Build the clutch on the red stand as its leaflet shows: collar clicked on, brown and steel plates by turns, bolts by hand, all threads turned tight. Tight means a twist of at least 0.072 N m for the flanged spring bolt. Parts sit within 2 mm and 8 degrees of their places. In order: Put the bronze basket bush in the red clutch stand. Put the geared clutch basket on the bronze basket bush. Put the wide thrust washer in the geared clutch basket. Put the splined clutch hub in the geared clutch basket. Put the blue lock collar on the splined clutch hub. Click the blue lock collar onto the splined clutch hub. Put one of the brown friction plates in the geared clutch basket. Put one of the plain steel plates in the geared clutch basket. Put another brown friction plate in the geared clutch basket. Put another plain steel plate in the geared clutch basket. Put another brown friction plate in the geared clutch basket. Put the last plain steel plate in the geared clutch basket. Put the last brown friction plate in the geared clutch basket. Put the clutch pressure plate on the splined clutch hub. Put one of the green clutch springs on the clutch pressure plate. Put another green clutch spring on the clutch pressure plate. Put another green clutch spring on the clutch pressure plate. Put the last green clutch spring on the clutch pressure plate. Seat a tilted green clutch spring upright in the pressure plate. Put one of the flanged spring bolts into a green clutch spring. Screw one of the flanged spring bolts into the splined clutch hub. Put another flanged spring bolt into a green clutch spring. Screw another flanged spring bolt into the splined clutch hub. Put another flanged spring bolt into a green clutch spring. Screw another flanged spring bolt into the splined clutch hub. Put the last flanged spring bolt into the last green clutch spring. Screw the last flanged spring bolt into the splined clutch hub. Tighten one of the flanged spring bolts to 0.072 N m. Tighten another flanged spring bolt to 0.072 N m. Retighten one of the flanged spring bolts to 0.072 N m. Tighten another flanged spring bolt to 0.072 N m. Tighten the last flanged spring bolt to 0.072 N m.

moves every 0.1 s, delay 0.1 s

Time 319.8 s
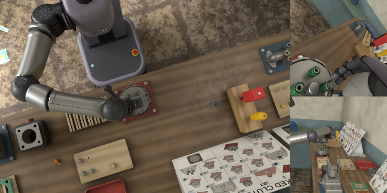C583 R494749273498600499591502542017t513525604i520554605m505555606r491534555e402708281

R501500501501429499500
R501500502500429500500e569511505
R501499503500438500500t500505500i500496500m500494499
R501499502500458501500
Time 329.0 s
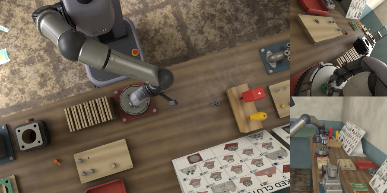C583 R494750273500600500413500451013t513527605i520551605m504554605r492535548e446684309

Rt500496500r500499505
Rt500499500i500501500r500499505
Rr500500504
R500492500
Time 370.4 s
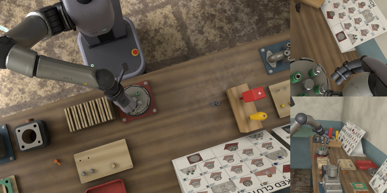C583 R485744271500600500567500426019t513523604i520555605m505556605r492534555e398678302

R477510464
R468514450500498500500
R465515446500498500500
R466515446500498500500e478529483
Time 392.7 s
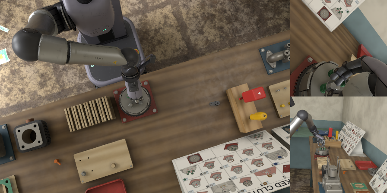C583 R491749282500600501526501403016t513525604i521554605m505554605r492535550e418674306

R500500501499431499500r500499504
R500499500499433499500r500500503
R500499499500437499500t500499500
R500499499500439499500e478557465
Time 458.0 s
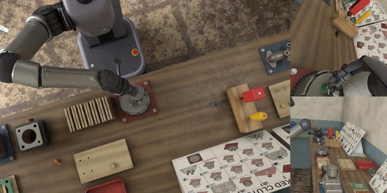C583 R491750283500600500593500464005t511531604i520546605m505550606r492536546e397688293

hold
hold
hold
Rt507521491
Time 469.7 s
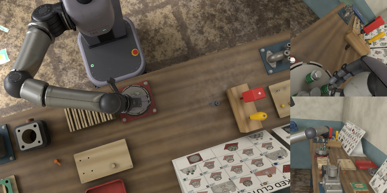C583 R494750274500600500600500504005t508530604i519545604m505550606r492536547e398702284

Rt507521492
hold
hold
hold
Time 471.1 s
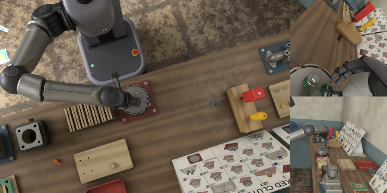C583 R494750274500600500599500487020t513523605i520556606m505555605r492534555e398698286

R499480506500502500500
R496481514500505500500
R494485522500508500500
R492487526500510500500
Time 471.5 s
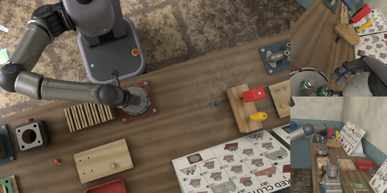C583 R493745275500600500599500485018t512524605i520555605m505555605r492534555e397695288

R494490522500508500500
R496494514500505500500
hold
hold
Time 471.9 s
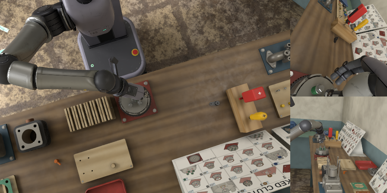C583 R491741282500600500597500476018t512524605i520555605m505555605r492534555e394689292

hold
R502510501500501501500e502503496
R502521500500502501500
R502526500500502500500
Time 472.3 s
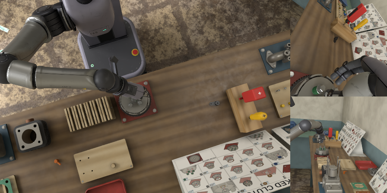C583 R491742283500600500597500475018t512524605i520555605m505555605r492534555e394689292

R501522500
R501513501
R501506501
hold
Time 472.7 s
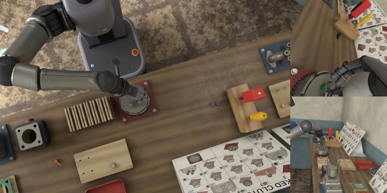C583 R491749283500600500596500473018t512524605i520555605m505555605r492534555e395690291

Rt500504500i500495500m500496500
Rt500505500i500494500
Rt500505500m500495500
Rt500505500i499494500m500495500
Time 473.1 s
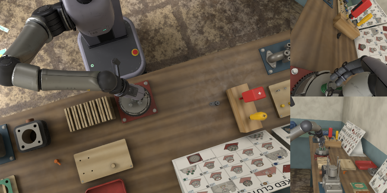C583 R491750283500600500596500473013t513526605i520552606m505552605r492534555e396690291

Rt500505500i500494500m500495500
Rt500500499i500494500m501500500
Rt500505499i499497499m500497499
Rt501513495i498495497m500493496r500500498
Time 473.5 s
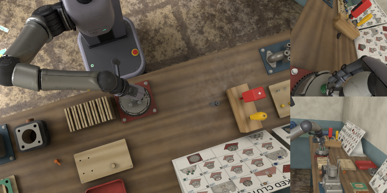C583 R491750283500600500596500473007t513529605i521546606m505550606r492534555e396690291

Rt502521492i498493496m499490495
Rt502517494i499494497m499491496r500500497
Rt502515495
Rr500500498
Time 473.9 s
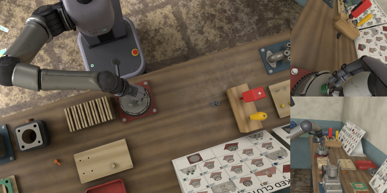C583 R491750283500600500596500473005t512531604i520545605m505551606r492534553e396690291

Rr500500498
hold
Rm500490495r500500498
hold
Rr500500498
R500500500500506501500
R500500500500515501500
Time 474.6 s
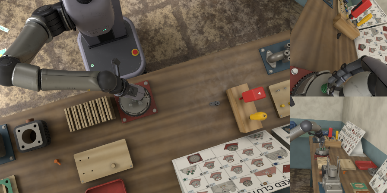C583 R491750283500600500596500473005t512531604i521545605m505551606r492534550e396690291

R500500501500523500500r500501499e511478515
R500500501500527500500t503515494m499489495
R500500500500529500500t504517494i498494498r500501499
R500500500500530500500t506518492i498493497m499488494r500501499
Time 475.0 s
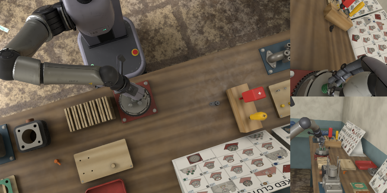C583 R491750283500600500588500453004t511531604i521545605m505552606r492535548e399684295

R500500499500530500500t505520491i497492496e522481518
R500500499500530501500m500487494
R499500499500524501500r500501499
R499501499500515501500
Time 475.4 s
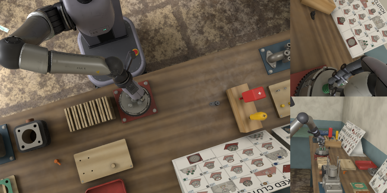C583 R492750283500600500567500425003t507532603i520543604m505553606r492536547e406677302

R499501499500507500500
hold
hold
hold
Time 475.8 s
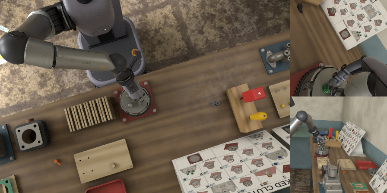C583 R492750283500600500556499417001t506533603i519541603m506553606r492536546e409675304

hold
Rt508518493i499496498
Rt508512496i499500500m499490496r500499502
Rt507501500i501508502m499497498r500498505
Rt506492501i502513502m499501499
Rt506491501i501514502m499502499r500498506
Rt503491501i501513502r500500505
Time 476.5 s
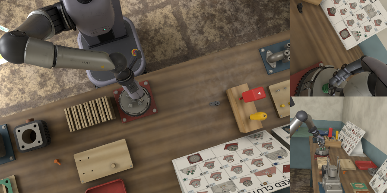C583 R492750283500600500556499417006t511531604i519545604m506554606r492534550e409675304

R500500500t501496501m500501500r500500504
Rt500499500i500501500
R501498501i500498500
R501490501
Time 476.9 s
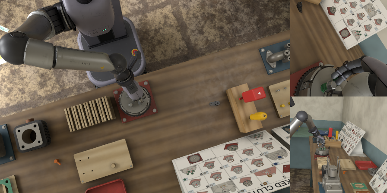C583 R491750282500600500556500417020t513523605i520557605m505555605r492534555e409675304

R500481499500499500500
R496480493500492500500
R491485486500484500500e472514487
R488490480500478500500e467521481
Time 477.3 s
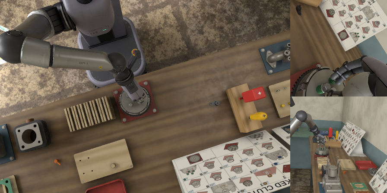C583 R491745282500600500558500418018t513523604i520555605m505555605r492534555e406675304

R487492477500476500500e467525480
R487492478500476500500e470526481
R488492479500475500500e474528482
R492495486499469500500e478532480
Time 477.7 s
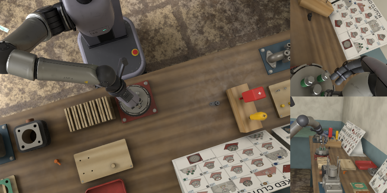C583 R487742275500600501578500437018t513523604i520555605m505555605r492534555e395682298

R496497492499465500500e485533480
R499499497499472500500
hold
R501499501500494500500
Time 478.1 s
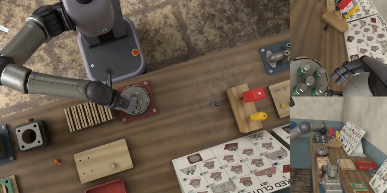C583 R485741271500600500595500468018t513523604i520555605m505555605r492534555e389693291

hold
hold
hold
R501511501500502501500
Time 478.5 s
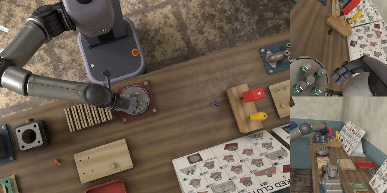C583 R485741271500600500596500474018t513523604i520555605m505555605r492534555e389694291

R501521502500503501500
R501526502
R501522501
R500514501
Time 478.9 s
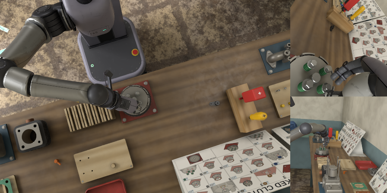C583 R485747271499600500596501471018t513523604i520555605m505555605r492534555e390694290

hold
hold
Rt500503500i500496500m500496500
Rt500504500i500495500m500495500
Ri500495500m500495500
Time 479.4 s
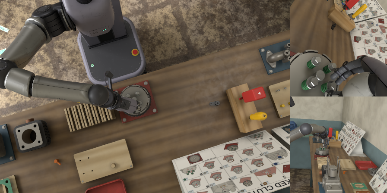C583 R485750271499600500596501471018t513524604i520554605m505554605r492534555e390695290

Rt500504500i500494500m500495500
Rt500504500i500494500m500495500
Ri500494500m500500499
Rt500501500m500498499
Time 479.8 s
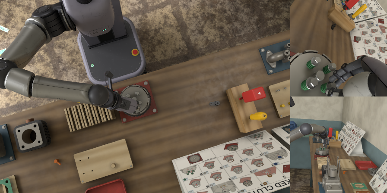C583 R485750271499600500596501471008t513528604i520548606m505550606r492534555e390695290

Rt500508497i499496498m500494497r500500499
Rt501514495i498493496m499490496r500500497
Rt501514495
Rt501514495i498493497
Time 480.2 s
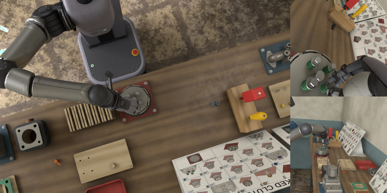C583 R485750271499600500596501471005t513529604i520545605m505550606r492534555e390695290

Rr500500498
Rt502514495r500500498
Rm500490496r500500498
hold
Rr500500498
hold
R501500500500507500500
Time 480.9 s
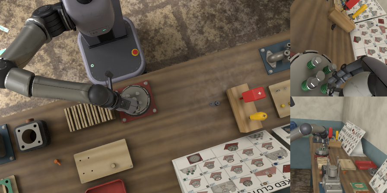C583 R485750271500600500596500471005t512530604i520545605m505550606r492534550e390695290

R501500500500518500500r500501498e506485508
R501500501500529500500
R500499501500534500500e516471517
R500500501500536500500
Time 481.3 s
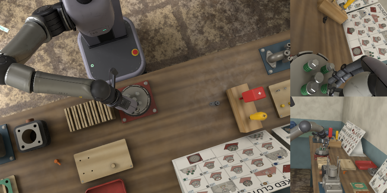C583 R485750271500600500587500451005t511530604i520544605m505550606r492535548e392690292

R500500501500537500500t504516494m500489495r500501499
R500500500500537500500t504518493i498493497m500488494e528477516
R500500500500537500500t505520492i498492496m499487493
R500500500500531500500
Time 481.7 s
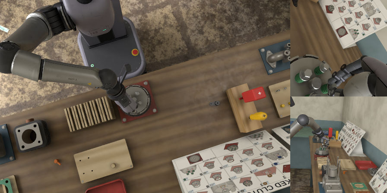C583 R485750271500600500558500419003t509530604i520542604m506551607r492536547e399681299

hold
Ri498496499
hold
hold
